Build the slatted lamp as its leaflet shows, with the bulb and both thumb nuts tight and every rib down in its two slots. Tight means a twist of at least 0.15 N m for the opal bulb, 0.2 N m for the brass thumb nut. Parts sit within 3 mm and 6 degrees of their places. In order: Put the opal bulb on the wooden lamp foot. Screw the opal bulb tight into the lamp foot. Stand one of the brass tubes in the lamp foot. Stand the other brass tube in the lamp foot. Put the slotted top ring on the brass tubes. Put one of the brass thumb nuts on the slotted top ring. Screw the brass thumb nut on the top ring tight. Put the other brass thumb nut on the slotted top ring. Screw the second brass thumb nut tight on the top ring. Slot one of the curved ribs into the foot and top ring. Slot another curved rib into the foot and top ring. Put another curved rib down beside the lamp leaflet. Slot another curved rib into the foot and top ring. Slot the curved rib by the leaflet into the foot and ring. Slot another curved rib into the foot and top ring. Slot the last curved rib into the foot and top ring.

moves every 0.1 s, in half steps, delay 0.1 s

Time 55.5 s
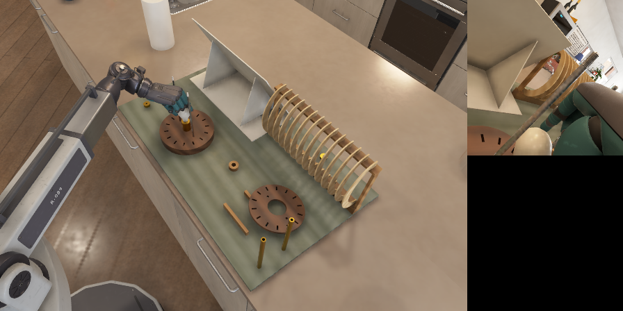C553 R456715462541591494590459489025t509514622i521572623m507536582r492531576l482533567e403681440

Rt484506500i516493500
Rt489508500i510493499
Rt498510500i502491499
Rt505512499i495489498
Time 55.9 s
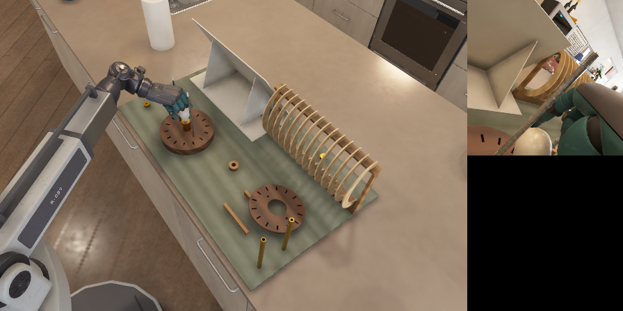C553 R456715462541591494590459489013t496522622i534565623m507536582r492531576l482533567e403681440

Rt508512499i493488498
Rt509507500i494490498
Rt509506500i494491498
Rt510506499i493492498
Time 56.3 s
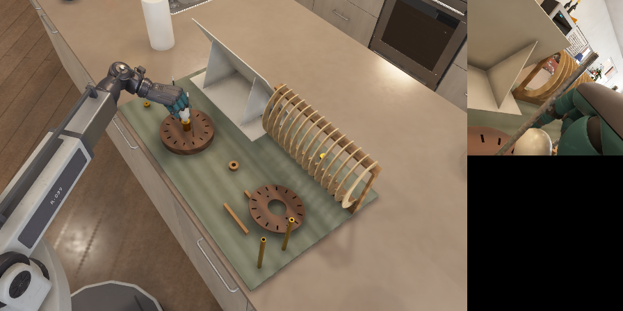C553 R456715462541591494590459489010t499524622i531564623m507536582r492531576l482533567e404681440

Rt511506499i492492498
Rt512506499i491492498
Rt513506499i491491498
Rt513507499i492491498
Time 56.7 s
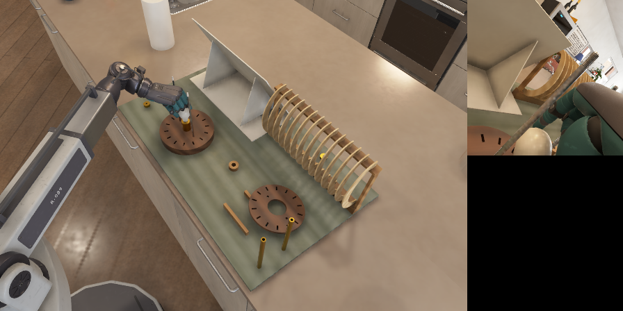C553 R456715462540591494591459489016t505521622i523567623m507536582r492531576l482533567e404681440

Rt512509498i493490498
Rt510510498
Rt504498500i497502500
Rt502496500i499505500
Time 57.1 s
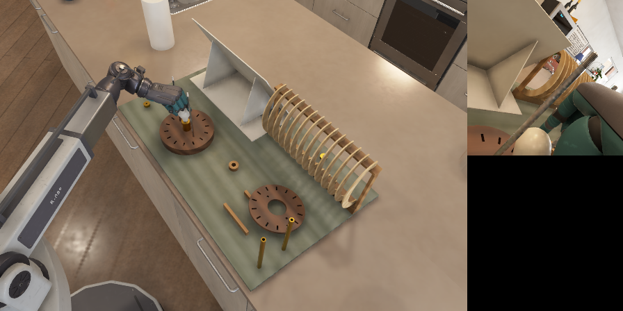C553 R456715462540591494591459489020t513517622i515568623m507536582r492531576l482533567e404681440

Rt500497500i501505500
Rt495498500i507503500
Rt488501500i513499500
Rt484505500i516495500
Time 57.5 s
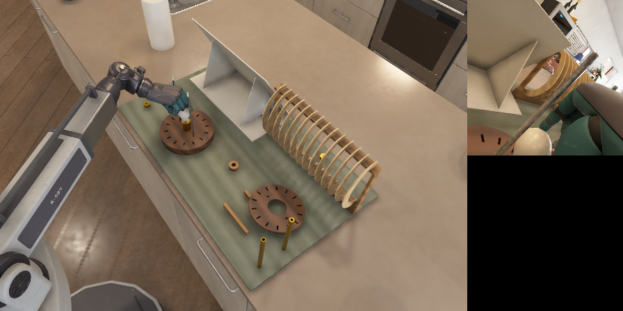C553 R456715462541591494590459489025t508514622i522572623m507536582r492531576l482533567e404681440

Rt487508500i512492500
Rt495509500i505491499
Rt503511500i498489499
Rt507512499i494488498
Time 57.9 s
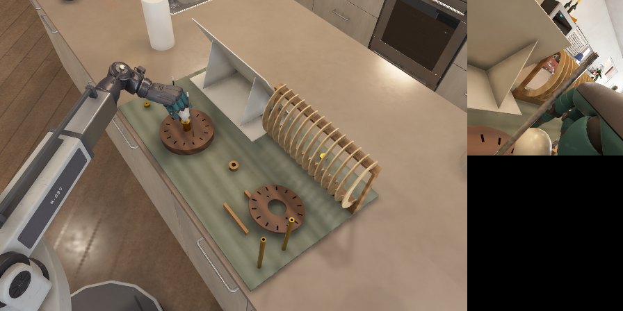C553 R456715462541591494590459488010t498525623i533563623m507536582r492531576l482533567e404681440

Rt508508500i493490498
Rt508507500
Rt509506499i493492498
Rt511506499i493492498
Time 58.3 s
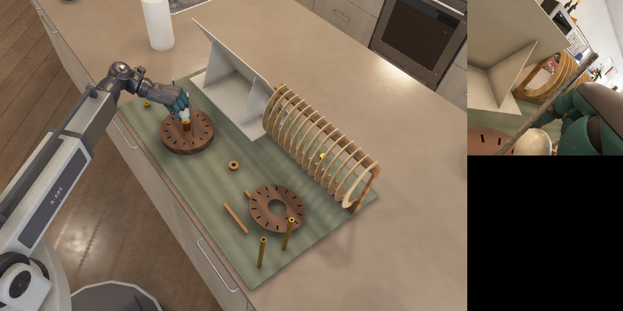C553 R456715462541591494590459489011t499524623i531564623m507536582r492531576l482533567e404681440

Rt512506499i492492498
Rt513506499i491492498
Rt513507498i491491498
Rt513508498i493490498
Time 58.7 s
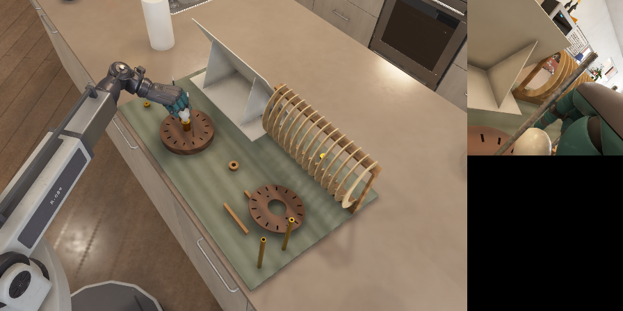C553 R456715462540591494591459489017t507519622i520568623m507536582r492531576l482533567e403681440

R504502500t511510498i495490498
Rt506499500i497501500
Rt503496500i498504500
Ri500505500
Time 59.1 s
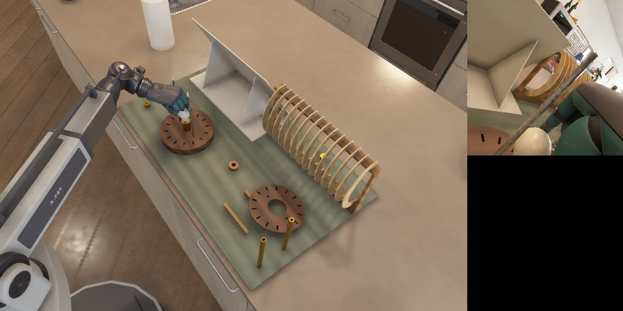C553 R456715462540591494591459489023t513516622i516570623m507536582r492531576l482533567e404681440

Rt498497500i504504500
Rt490500500i510500500
Rt485504500i515496500
Rt484507500i515493499
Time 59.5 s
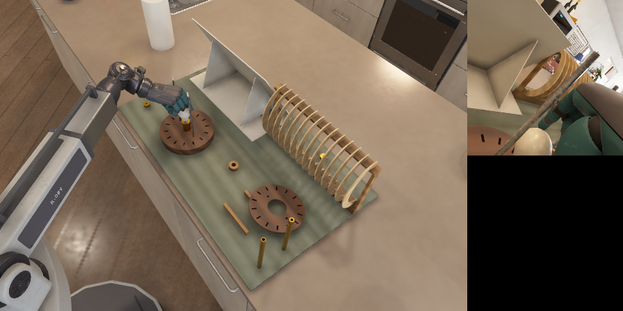C553 R456715462541591494590459489024t504515622i525572623m507536582r492531576l482533567e404682440

Rt491508500i508492499
Rt500510500i500490499
Rt506512500i494488499
Rt508512499i494489498
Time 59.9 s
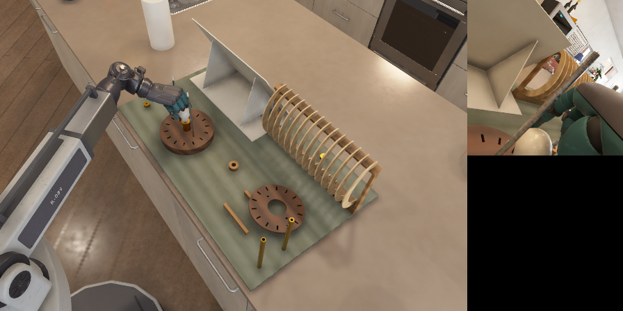C553 R456715462541591494590459489010t497525622i533563623m507536582r492531576l482533567e404682440

Rt509507500i494491498
Ri494492498
Rt511506499i493492498
Rt512506499i492492498
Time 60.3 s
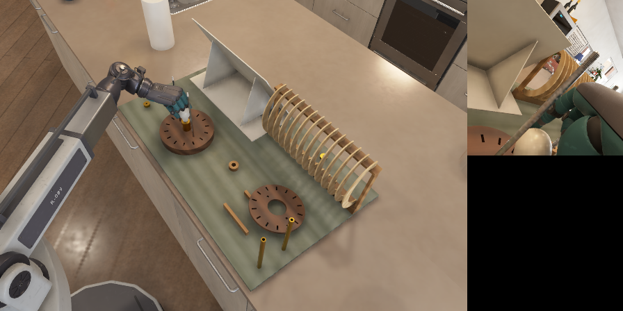C553 R456715462541591494590459489011t499524622i530565623m507536582r492531576l482533567e404682440

Rt513506499i491492498
Rt513507499i491491498
Rt513508498i492491498
Rt512509498i494490498
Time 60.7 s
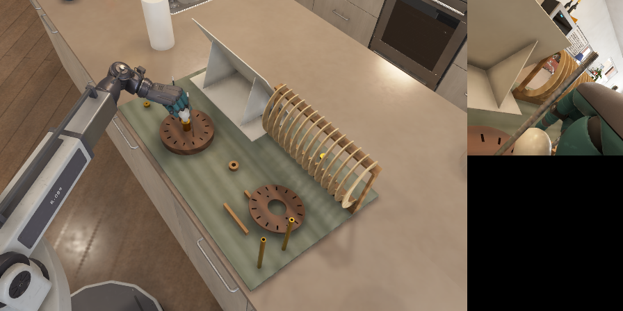C553 R456715462540591494591459489017t507519622i520568623m507536582r492531576l482533567e404681440

Rt511510498
Rt505497500i498503500
Rt504496500i500506500
Rt501496500i502505500
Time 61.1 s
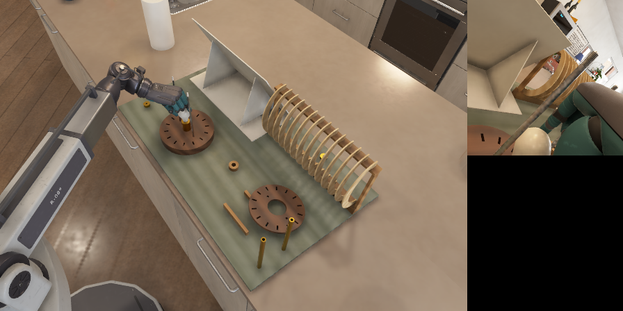C553 R456715462540591494591459489024t513515622i516571623m507536582r492531576l482533567e404681440

Rt494499500i508502500
Rt486503500i513497500
Rt483506500i516494500
Rt488508500i511493499
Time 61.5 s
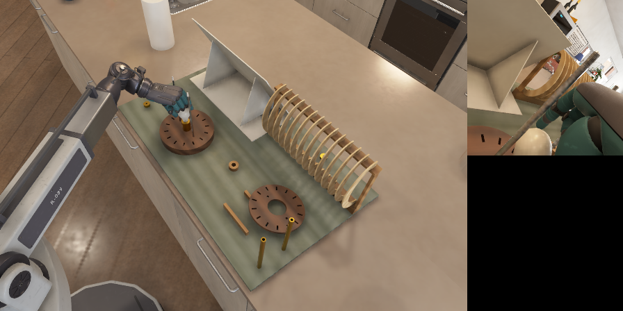C553 R456715462541591494590459489021t501517622i529570623m507536582r492531576l482533567e404682440

Rt496509500i503491499
Rt504511500i496489499
Rt508512499i494488498
Rt509507500i494491498
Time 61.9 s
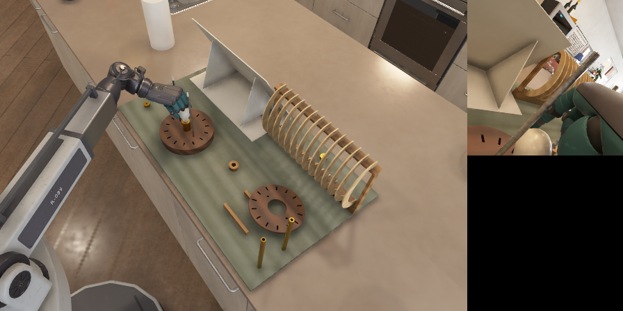C553 R456715462541591494590459488010t497525622i532563623m507536582r492531576l482533567e404682440

hold
Rt510506500i493492499
Rt511506499i492492498
Rt512506499i491492498
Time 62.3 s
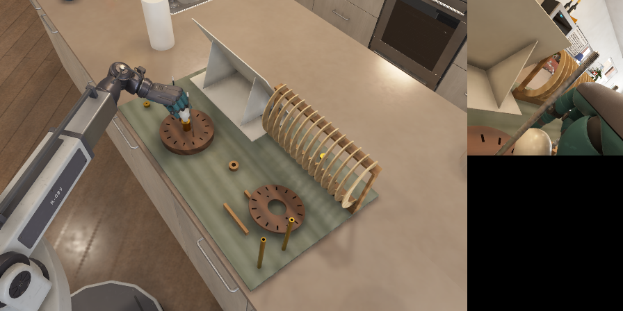C553 R456715462541591494591459489012t500523622i529565623m507536582r492531576l482533567e404681440

Rt513507499i491492498
Rt513508499i492491498
Rt513509498i494490498
Rt511510498i496490498
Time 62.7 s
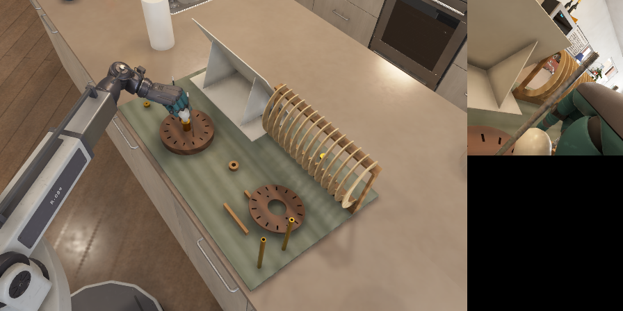C553 R456715462540591494591459489018t509519623i519568623m507536582r492531576l482533567e404681440

Rt505498500i497501500
Rt503496500i498505500
Ri500505500
Rt497498500i505503500
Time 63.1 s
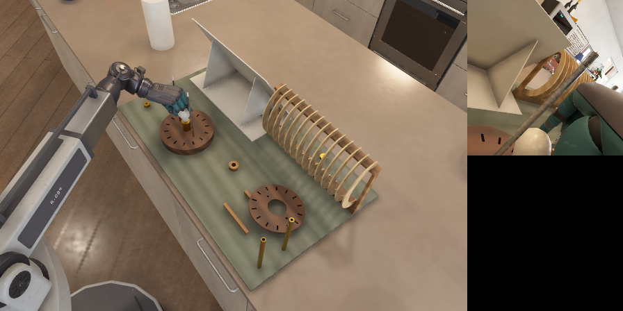C553 R456715462540591494591459489025t514514622i516572623m507536582r492531576l482533567e404681440

Rt489501500i512499500
Rt484505500i516495500
Rt485507500i514494500
Rt492509500i506492499
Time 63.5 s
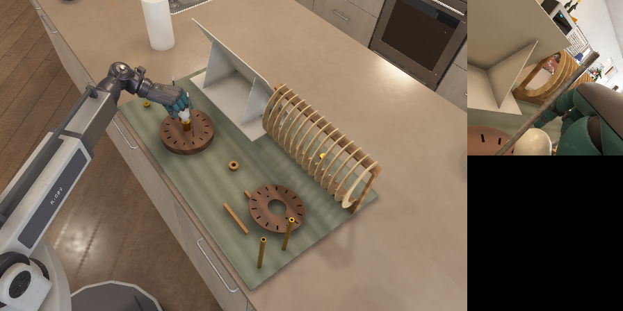C553 R456715462541591494590459489019t498518623i532569623m507536582r492531576l482533567e404682440

Rt501511500i498490499
Rt507513499i494488498
Rt510508500i494490498
Ri494491498
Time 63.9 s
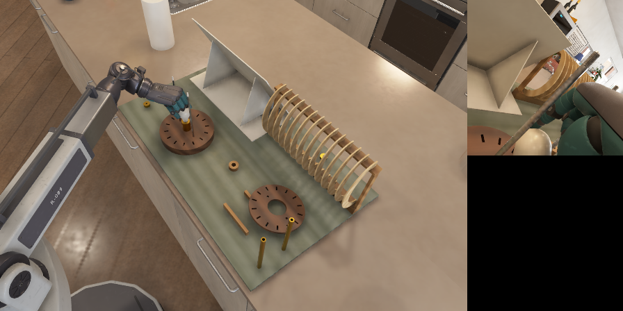C553 R456715462541591494590459488009t498525622i532563623m507536582r492531576l482533567e404682440

Rt509506499i493492498
Rt510506499i493492498
Rt512506499i492492498
Rt513506499i492492498
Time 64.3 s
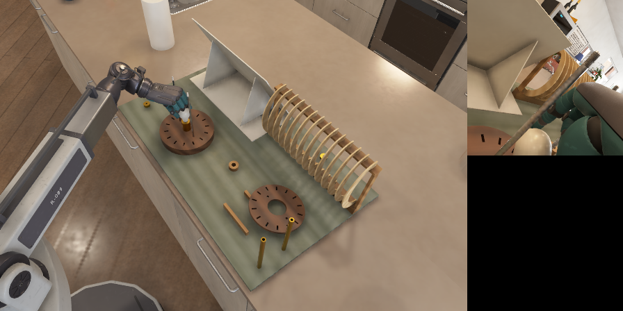C553 R456715462540591494591459489013t501522622i527565623m507536582r492531576l482533567e404682440

Rt514507499i492492498
Rt513508498i493491498
Rt512509498i495490498
Rt507499500i496501500
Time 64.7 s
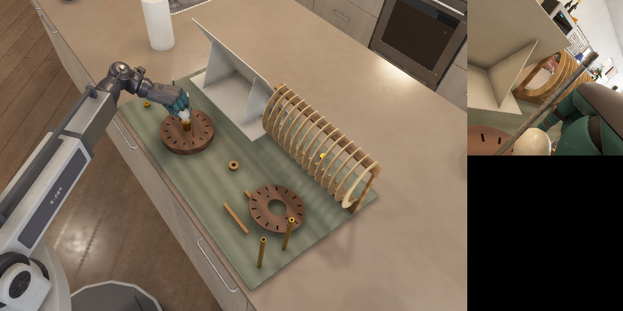C553 R456715462540591494591459489019t511518622i517568623m507536582r492531576l482533567e404681440

Rt504497500i498504500
Rt503497500i499505500
R504502500t499498500i502504500
Rt492500500i509501500
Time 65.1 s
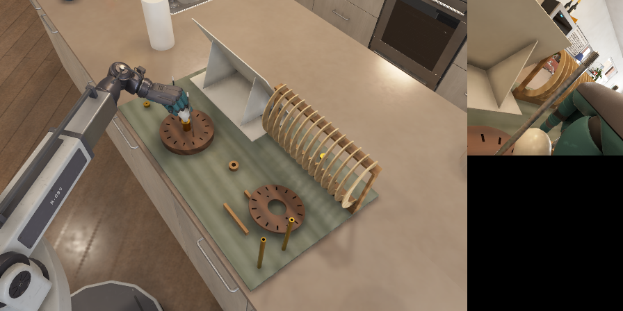C553 R456715462540591494591459489025t513514622i516572623m507536582r492531576l482533567e404682440

Rt485503500i514497500
Rt484506500i516493500
Rt490508500i510492499
Rt498510500i502491499
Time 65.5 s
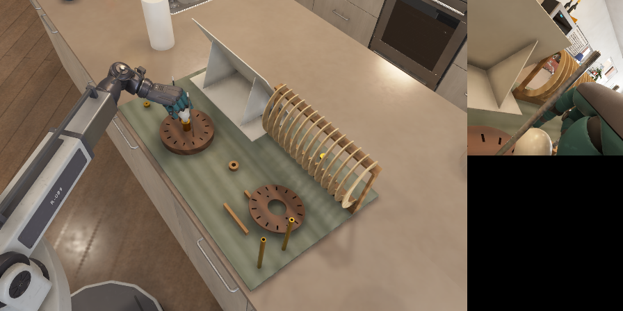C553 R456716462541591494590459489017t497519622i533567623m507536582r492531576l482533567e404682440

Rt505512499i495489498
Rt507512499i493489498
Rt509507500i494491498
Ri494491498
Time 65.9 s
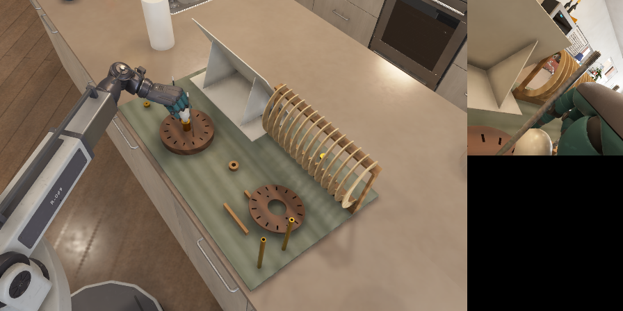C553 R456716462541591494590459488010t498525622i532563623m507536582r492531576l482533567e404682440

Rt510506500i494492499
Rt510506499i493492498
Rt511506499i492492498
Rt512507499i493492498
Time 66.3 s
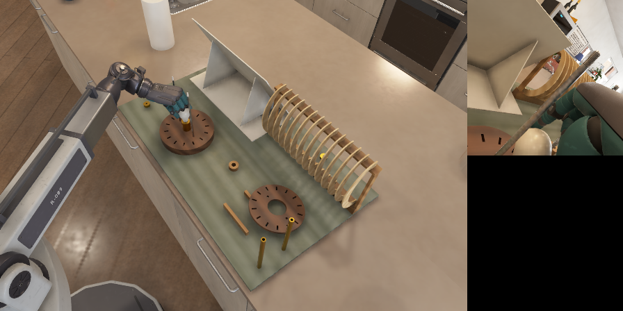C553 R456715462540591494591459489014t501522622i527566623m507536582r492531576l482533567e404682440

Rt512507499i493491498
Rt511508499i494491498
Rt510509499
Rt504497500i499502500
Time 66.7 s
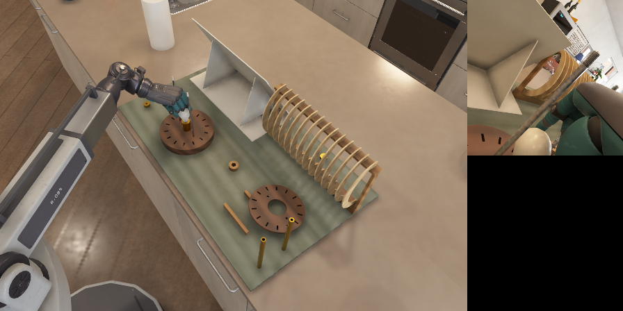C553 R456715462540591494591459489018t507519622i520568623m507536582r492531576l482533567e404682440

Rt502495500i501505500
Rt501495500
Rt496498500i505502500
Rt491502500i509498500
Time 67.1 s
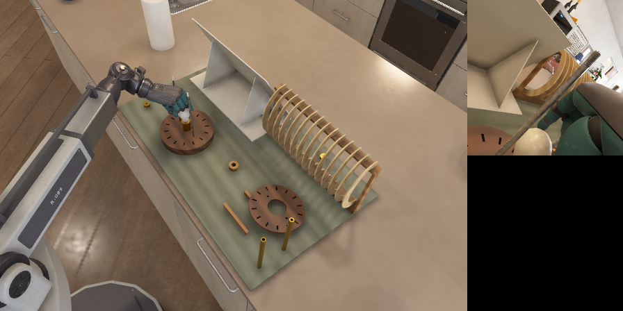C553 R456716462541591494591459489025t506514622i523572623m507536582r492531576l482533567e404682440

Rt488506500i512495500
Rt490508500i509493499
Rt497508500i503492499
Rt504510500i497490499
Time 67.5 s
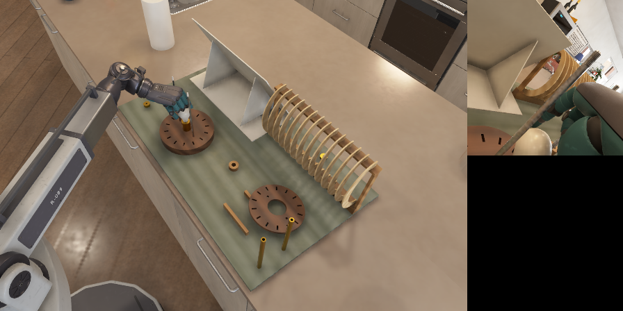C553 R456716462541591494590459489012t496523622i533564623m507536582r492531576l482533567e404682440

Rt508512499i494489498
Rt509508500i494491498
hold
Ri494491498
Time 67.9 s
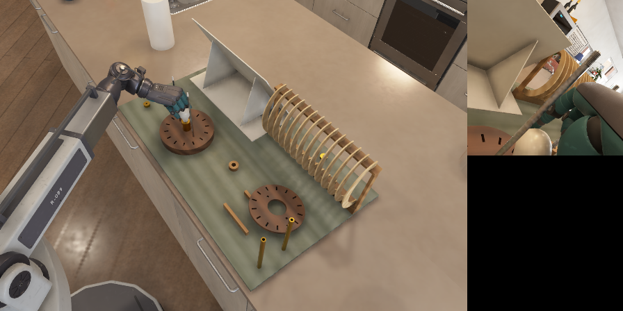C553 R456715462541591494590459489010t499524623i532563623m507536582r492531576l482533567e404682440

hold
Rt508507499i494491498
Rt509507499
Ri495491498
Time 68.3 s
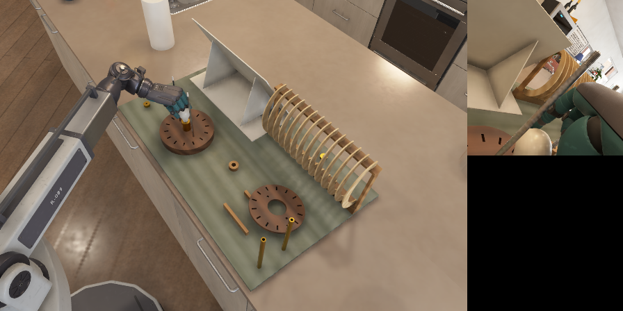C553 R456716462540591494591459489012t500523622i530564623m507536582r492531576l482533567e404682440

Ri495491498
hold
Rt505509499
Rt502503500i499496499
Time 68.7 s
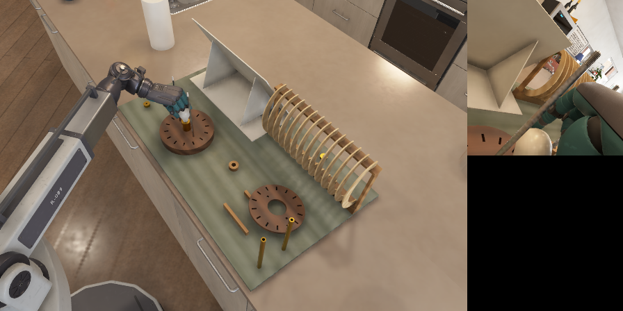C553 R456716462540591494591459489013t501522622i528565623m507536582r492531576l482533567e404682440

Rt499497500i502502500
Rt498495500i502504500
Rt502494500i499505500
Rt507494500i493505500
Rt512496500i488504500
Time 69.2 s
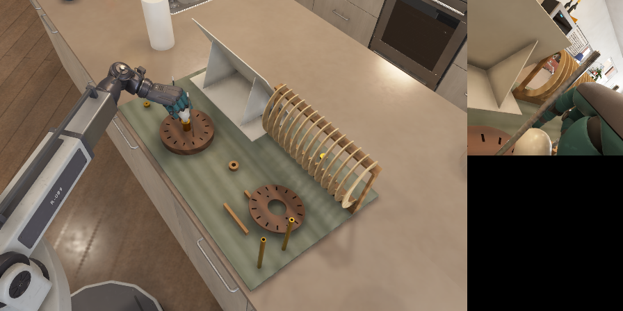C553 R456716462541591494590459489021t500517622i529570623m507536582r492531576l482533567e404682440

Rt512498500i488503500
Rt500501500i501501500m500500501
Rt503503500i497504500m499500504r500500502l500500502
Rt504503500i497504500m499500505l500500504
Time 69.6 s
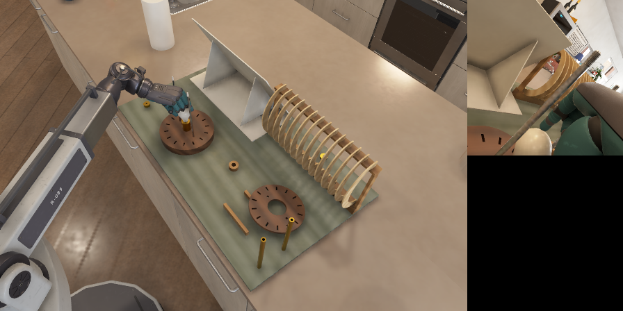C553 R456716462541591494590459489025t510515622i520573623m507536583r492531576l482533567e404682440

Rt506503500i496503500
R502504500t505503499i498500499
R500508502t503504499
R500506502i499500500
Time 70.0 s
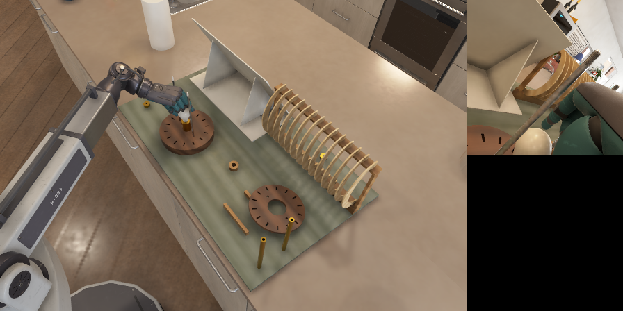C553 R456716462541591494590459489024t515517622i516576623m506536587r492531578l482532570e403682441

Rt502503499
Rt501503500
hold
hold
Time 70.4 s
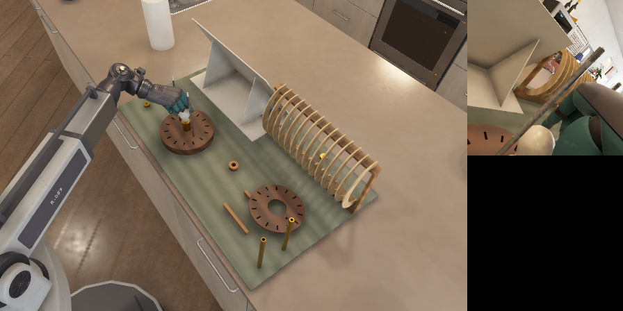C553 R456717462541591494590459489023t516518622i515577623m506536587r492531578l482532570e403683441

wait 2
Rt500501500i500495500
Rt499500500i500488499
Ri500488499
Ri500495500
Rt500507499i501493499m500500498r500500498l500500499
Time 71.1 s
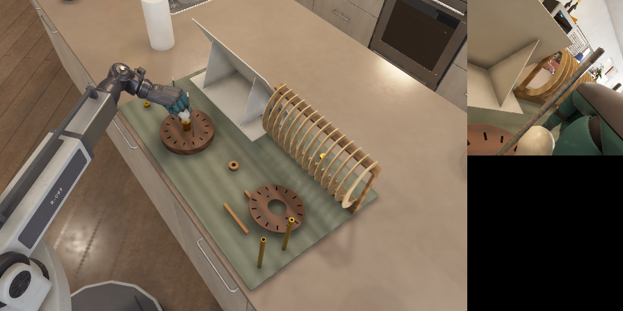C553 R456716462541591494590459488021t515518622i515570623m506536587r492531578l482532570e403683441

Rt501510498i502491499m501498496r500499496l501499496
hold
Ri501490499m500498496r500499496l501499496
Rm500498496r500499496l501499496
Rm500498496r500499496
Rt501507499m500499496r500499496l501500496
